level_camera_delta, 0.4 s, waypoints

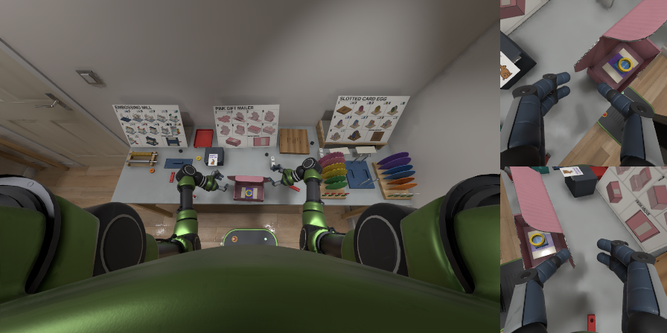R 125 873 370, -63 64 43, 38 -23 90, 39, tips 0 -29 145, 12 28 146, -12 27 147. L -152 899 336, 45 80 39, 63 2 -77, 40, tips 0 29 145, 12 -28 147, -12 -28 147. Base. Head 0 64. Camera 1048, 0 90 43, 100 0 0

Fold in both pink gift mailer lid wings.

R511504490464517489501t500500500i500500500m500500500 L509480525498519500501t500500500i500500500m500500500 B500500500 E500500
